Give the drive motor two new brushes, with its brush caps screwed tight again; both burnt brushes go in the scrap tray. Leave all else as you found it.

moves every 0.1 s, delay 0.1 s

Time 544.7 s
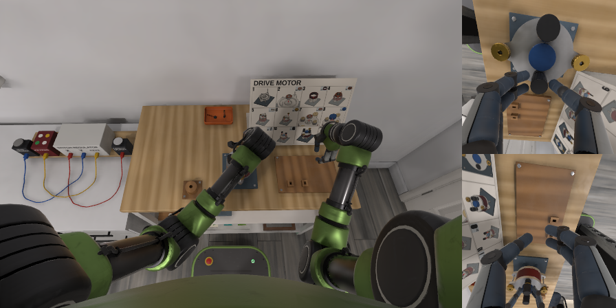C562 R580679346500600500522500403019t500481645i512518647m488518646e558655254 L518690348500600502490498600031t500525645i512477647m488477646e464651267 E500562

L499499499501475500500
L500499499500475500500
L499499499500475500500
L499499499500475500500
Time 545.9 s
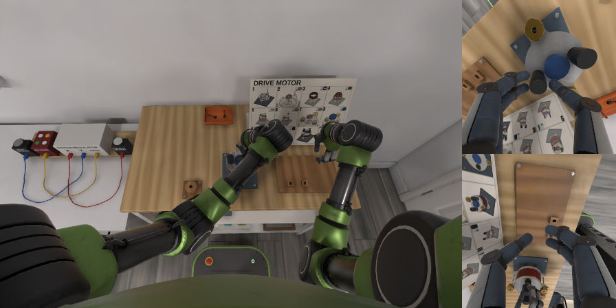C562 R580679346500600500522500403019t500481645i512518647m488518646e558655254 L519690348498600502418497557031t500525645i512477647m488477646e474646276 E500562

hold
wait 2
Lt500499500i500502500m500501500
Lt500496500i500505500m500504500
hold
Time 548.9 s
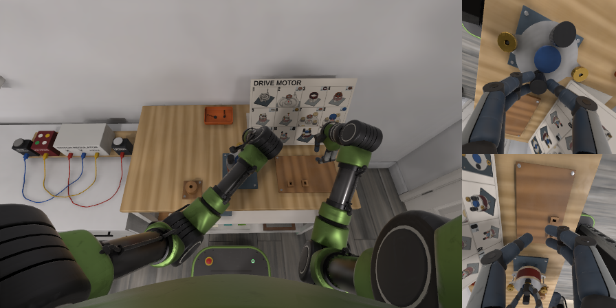C562 R580679346500600500522500403019t500481645i512518647m488518646e558655253 L518690348499600502474497597018t500519645i512485646m488482646e466650268 E500562

L500499498500525499500i500507498
L500499498500525499500
L499499498500525500500i500506498
L499499498500526500500
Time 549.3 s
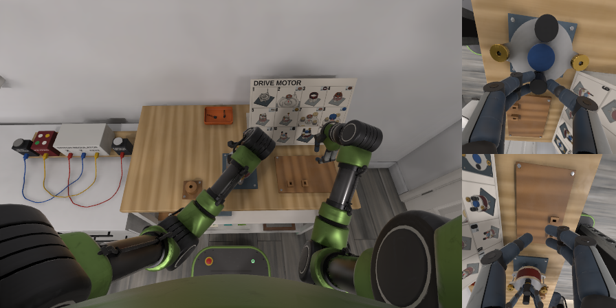C562 R580679346500600500522500403019t500481645i512518647m488518646e558655253 L518690348500600502503498600018t500519645i512485646m488483646e463652266 E500562

L499499498500524500500
L499499498500521500500
L499499498500516500500
L499499498500510500500
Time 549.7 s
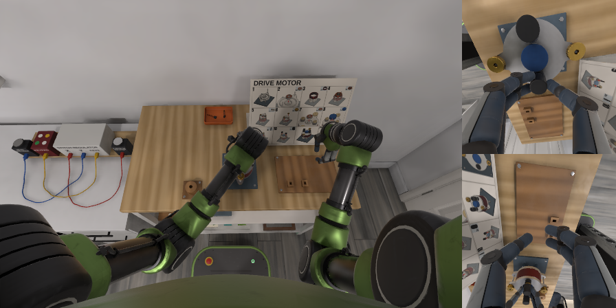C562 R580679346500600500522500403019t500481645i512518647m488518646e558655253 L518690349500600503525498597018t500519645i512485646m488483646e461652265 E500562

hold
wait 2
Lt500491497i500505498m500506498
Lt500496499i500502499m500503499
Lt500501500i500499500m500499500
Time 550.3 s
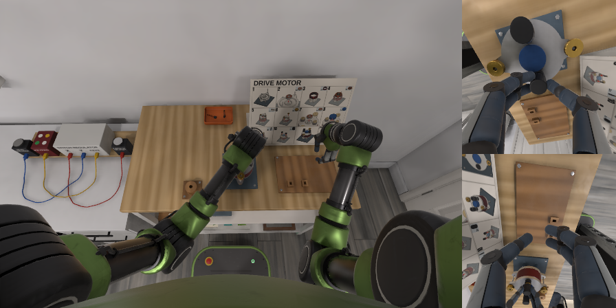C562 R580679346500600500522500403019t500481645i512518647m488518646e558655253 L518690349500600503532498595019t500520645i512485646m488482646e460652265 E500562

Lt500502500i500498500m500498500
Lt500503500i500497500m500497500
Lt500503500i500496500m500496500
hold
hold
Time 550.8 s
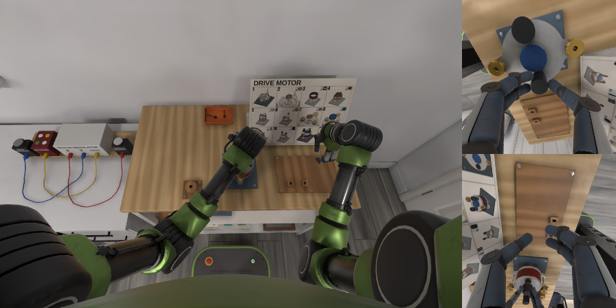C562 R580679346500600500522500403019t500481645i512518647m488518646e558655254 L518690349500600502531498595026t500523645i512482646m488479646e461652265 E500562

Li500496500
Li500496500m500499500
hold
L499499499500497499500
L499499499500492499500
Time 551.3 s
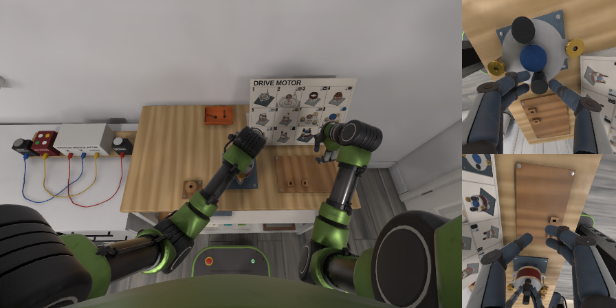C562 R580679347500600500522500403019t500481645i512518647m488518646e558655254 L518690349500600502531498595030t500524645i512477646m488477646e461652265 E500562

L499499499500486500500m500499500
L500500499500481500500
L500500499500477500500
L499500499501475500500
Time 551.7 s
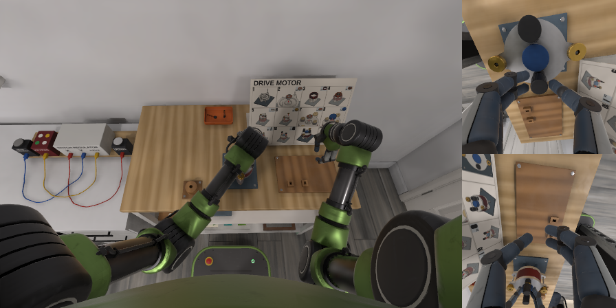C562 R580679347500600500522500403019t500481645i512518647m488518646e558655254 L518690349500600502519498598030t500524645i512477646m488477646e461652266 E500562

L499499499501475500500
L499498499500475500500
L499499498500475500500
L499499499500475500500
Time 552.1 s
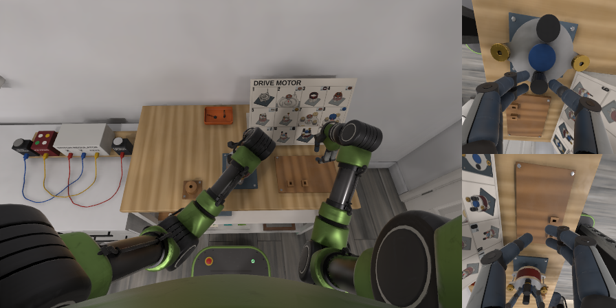C562 R580679347500600500522500403019t500481645i512518647m488518646e558655254 L518690348500600503490497599030t500524645i512477646m488476646e464651267 E500562

L499499499500475500500
L499499499500475500500
L499499499500475500500
L499499499500475500500
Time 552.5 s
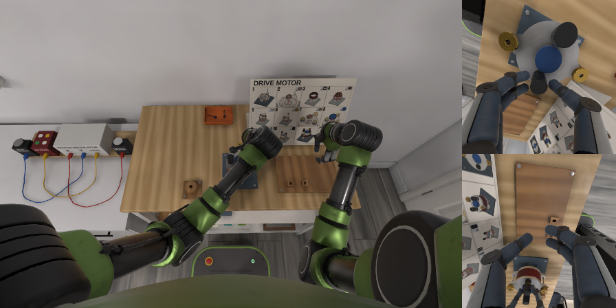C562 R580679346500600500522500403019t500481645i512518647m488518646e558655254 L518690348499600502459498591030t500524645i512477646m488476646e468649270 E500562

L498499499500475500500
L498499499500475500500
L499499499500475500500
L499499499500475500500
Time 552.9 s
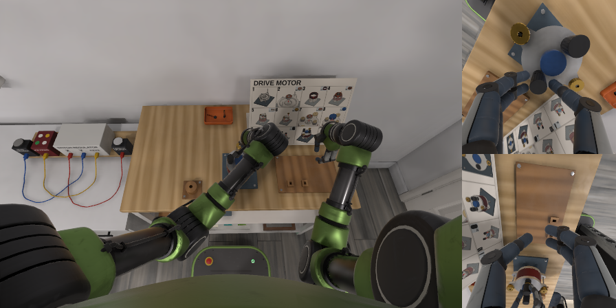C562 R580679346500600500522500403019t500481645i512518647m488518646e558655254 L518690348499600502434498575030t500524645i512477646m488476646e471648273 E500562

L500499499500477500500
L499499499500481500500
L499499499500487500500
hold
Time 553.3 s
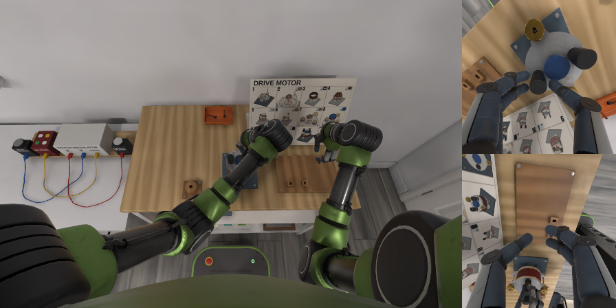C562 R580679346500600500522500403019t500481645i512518647m488518646e558655254 L519690348499600502418498557030t500524645i512477646m488476646e474646276 E500562

hold
hold
hold
Lt500496500i500504500m500504500
hold
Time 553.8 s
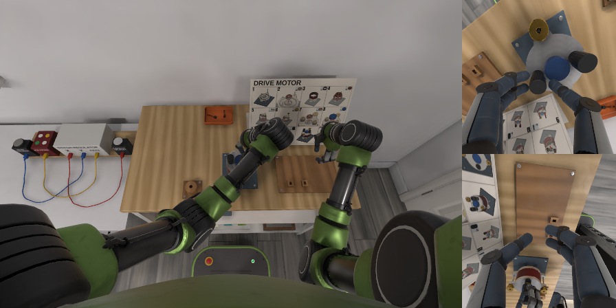C562 R580679346500600500522500403019t500481645i512518647m488518646e558655254 L519690348498600502415498553030t500524645i512477646m488476646e474646277 E500562

Lt500496500i500504500m500504500
Lt500496500i500504500m500504500
Lt500496500i500504500m500504500
Lt500501500i500504500m500499500
Lt500501500i500504500m500499500
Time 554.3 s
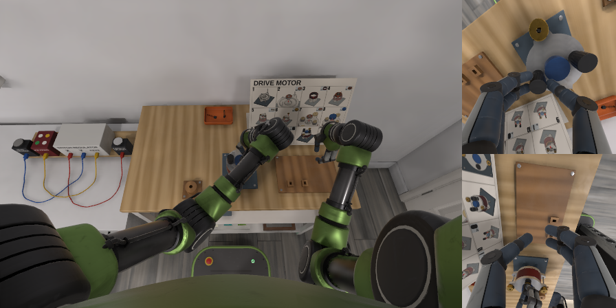C562 R580679346500600500522500403019t500481645i512518647m488518646e558655254 L519690348498600502415498553021t500519646i512483646m488480647e474646277 E500562

Lt500499500i500499500m500501500
Lt500494498i500503499m500505499
Lt500491497i500504498m500507498
Lt500494498i500504499m500505499
Lt500494498
Lt500493498i500505498m500506498
L499499499501503500500
L499499499501508500500
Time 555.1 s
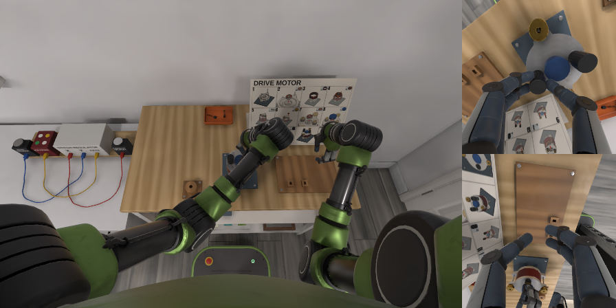C562 R580679346500600500522500403019t500481645i512518647m488518646e558655254 L518690348499600502416498554019t500518645i512484646m488481646e474646276 E500562

L499499499500514500500
L499499499500519500500
L499500499500523500500
L500500499500525500500
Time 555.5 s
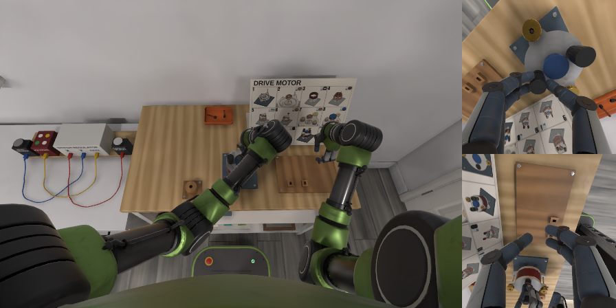C562 R580679346500600500522500403019t500481645i512518647m488518646e558655253 L518690348499600502425498566019t500518645i512484646m488481646e473647275 E500562

L499499499500525500500
L499499499500525500500
L499499499500525500500t500492497m500506498
L500499498500525500500
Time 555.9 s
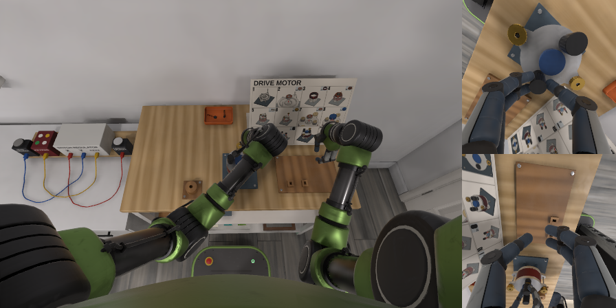C562 R580679346500600500522500403019t500481645i512518647m488518646e558655253 L518690348499600502450498587018t500519645i512485646m488482646e469649271 E500562

L500499498501525500500t500491497i500505499m500507498
L499499498501525500500t500490497
L499499498500525500500t500489496i500506498
L499499498500525500500m500507498
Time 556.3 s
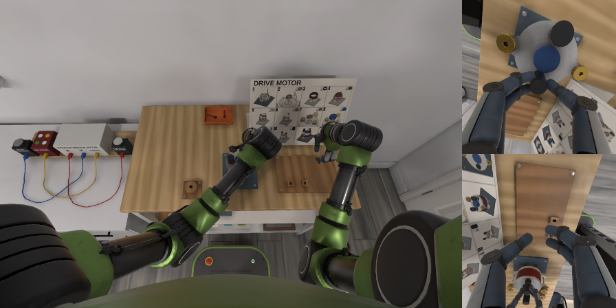C562 R580679346500600500522500403019t500481645i512518647m488518646e558655253 L518690348499600503474497596018t500519645i512485646m488482646e466650268 E500562

L500499498500525500500
L500499498500526500500
L499499498500526500500
L499499498500525500500
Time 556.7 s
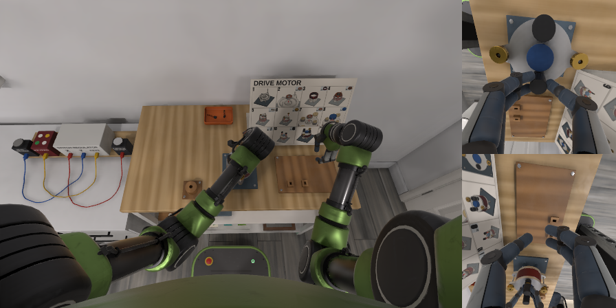C562 R580679346500600500522500403019t500481645i512518647m488518646e558655253 L518690348499600502503498600018t500519645i512485646m488482646e463651266 E500562

L499499497500522500500
L499499497500519500500
L499499497500513499500
hold
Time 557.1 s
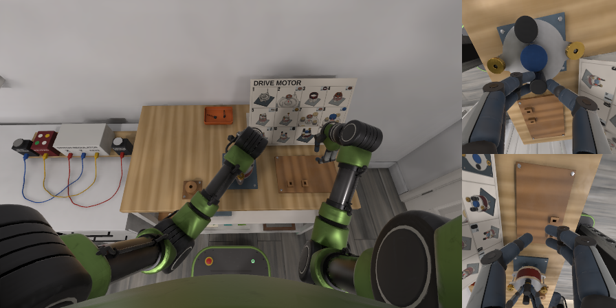C562 R580679346500600500522500403019t500481645i512518647m488518646e558655253 L518690348500600503528497596018t500519645i512485646m488482646e461652265 E500562

hold
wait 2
L499499499500500500500
hold
hold
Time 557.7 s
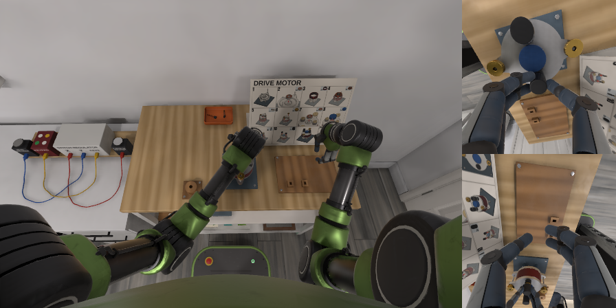C562 R580679346500600500522500403019t500481645i512518647m488518646e558655253 L518690349500600503531497595018t500519645i512485646m488482646e460652265 E500562

L499499498
L499499499
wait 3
Lt500491497i500504499
Lt500496499i500502500m500503499
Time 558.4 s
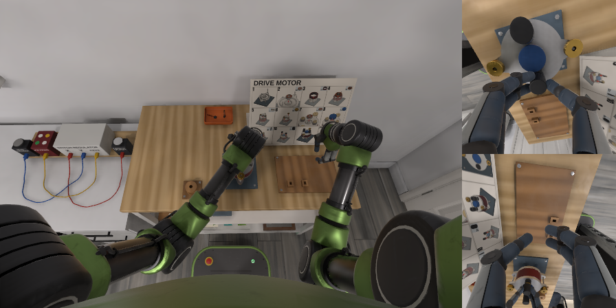C562 R580679346500600500522500403019t500481645i512518647m488518646e558655254 L518690349500600503531497595019t500519645i512485646m488481646e460652265 E500562

Lt500501500i500499500m500499500
Lt500502500i500498500m500498500
Lt500503500i500497500m500497500
Lt500503500i500496500m500496500
Lt500503500
Li500496500m500498500
Li500496500
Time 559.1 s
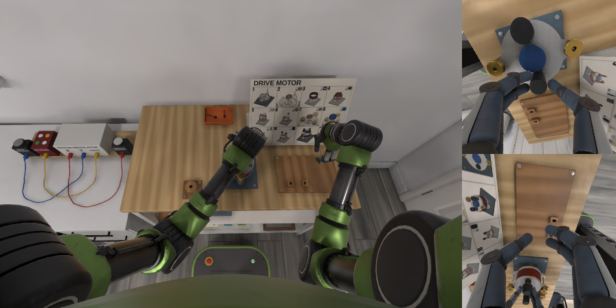C562 R580679346500600500522500403019t500481645i512518647m488518646e558655254 L518690349500600503531497595028t500523645i512480646m488477646e460652265 E500562

Lt500501500
hold
L499499498500496500500
L500499498500492500500
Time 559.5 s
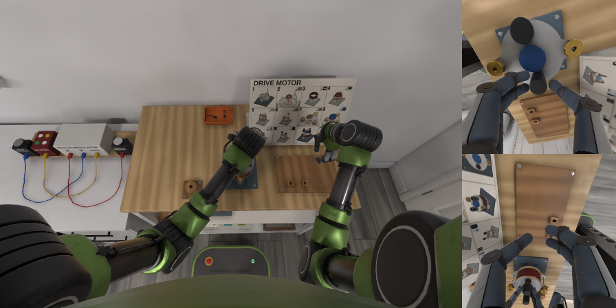C562 R580679347500600500522500403019t500481645i512518647m488518646e558655254 L518690349500600503531497595030t500524645i512477646m488477646e460652265 E500562

L500499498500486500500
L500499499500480500500
L499500499500477500500
L499500499500475500500
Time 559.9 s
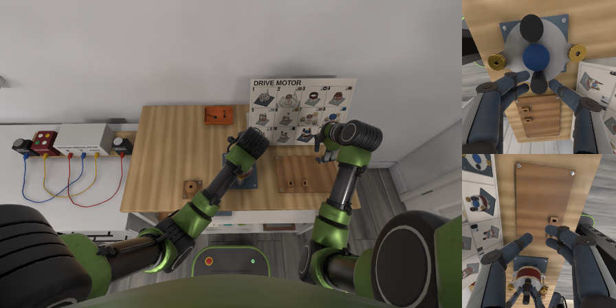C562 R580679347500600500522500403019t500481645i512518647m488518646e558655254 L518690349500600502511498599030t500524645i512477646m488477646e462652266 E500562

L499499499500475500500
L499499499500475500500
L499500499500475500500
L499499499500475500500
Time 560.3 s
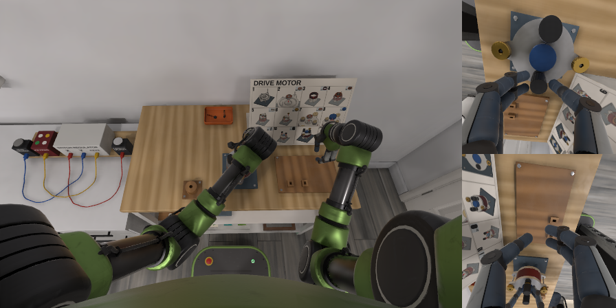C562 R580679346500600500522500403019t500481645i512518647m488518646e558655254 L518690348500600502482498598030t500524645i512477646m488477646e465651268 E500562

L499499500501475500500
L499499499501475500500
L499499499500475500500
L499499499500475499500
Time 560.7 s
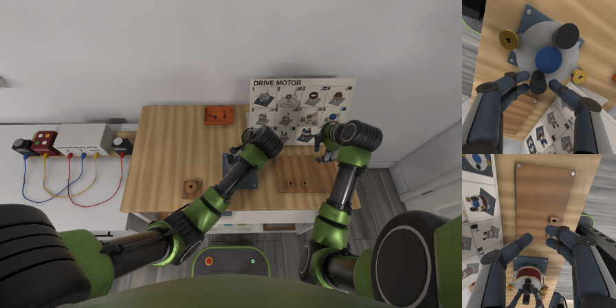C562 R580679346500600500522500403019t500481645i512518647m488518646e558655254 L518690348499600503458497591030t500524645i512477646m488477646e467650270 E500562

L499499499500475500500
L498499499500475500500
L499499499500475500500
L499500499500475500500
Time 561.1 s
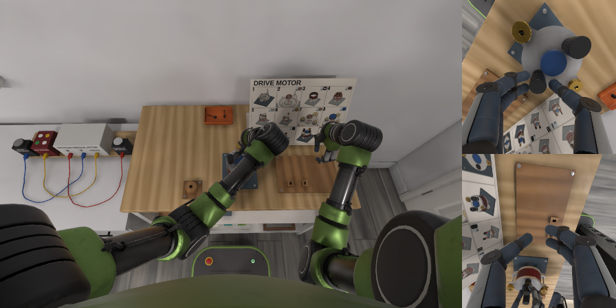C562 R580679346500600500522500403019t500481645i512518647m488518646e558655254 L518690348499600502434498575030t500524645i512477646m488477646e471648273 E500562

L499499499500478500500
L499499499500481500500
L499499499500488500500
hold
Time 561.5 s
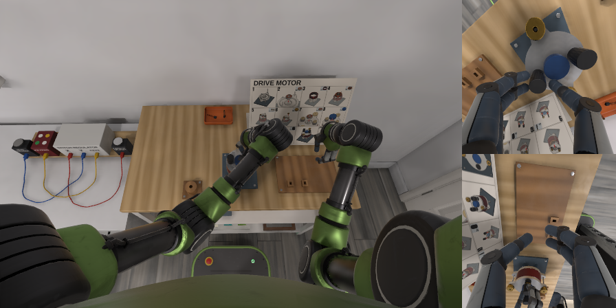C562 R580679346500600500522500403019t500481645i512518647m488518646e558655254 L519690348499600502417498556030t500524645i512477646m488477646e474646276 E500562

L499499499500498500500
hold
hold
hold
Lt500495500i500504500m500505500
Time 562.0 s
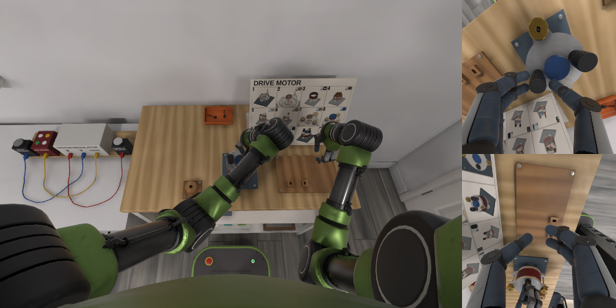C562 R580679346500600500522500403019t500481645i512518647m488518646e558655254 L519690348498600502415498553030t500524645i512477646m488477646e474646277 E500562

hold
hold
Lt500495500i500504500m500505500
Lt500495500i500504500m500501500
Lt500501500m500499500
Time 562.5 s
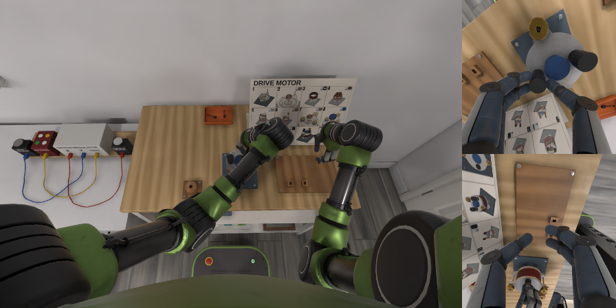C562 R580679346500600500522500403019t500481645i512518647m488518646e558655254 L519690348498600502416498553021t500519646i512482646m488481647e474646277 E500562

Lt500498499i500501500m500502499
Lt500494498i500503499m500507498
Lt500491497i500504498m500508498
Li500505498
hold
Lt500492497m500507498
hold
L499499499500503500500i500505498
L499499499500508500500t500492497
L499499499500515500500i500506498m500508497
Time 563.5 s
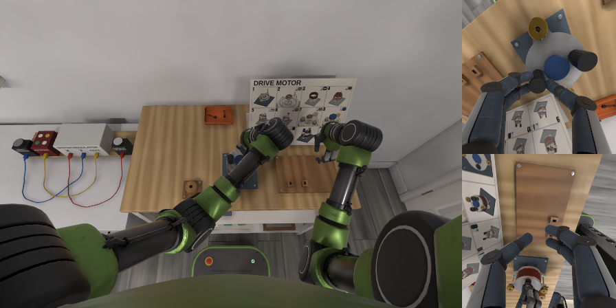C562 R580679346500600500522500403019t500481645i512518647m488518646e558655253 L519690348499600502417498556019t500518645i512482646m488482647e474646276 E500562

L499500499500520500500t500491497
L499500498500523500500
L499499498500525500500m500508498
L499499498500525500500t500490497
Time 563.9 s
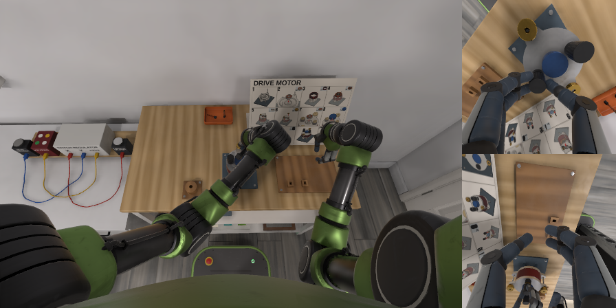C562 R580679346500600500522500403019t500481645i512518647m488518646e558655253 L518690348499600502431498572018t500518645i512483646m488482646e472647274 E500562

L499499499500525500500t500490496i500507498m500509497
L499499498500525500500
L499499498501525500500m500509497
L499499498501526500500
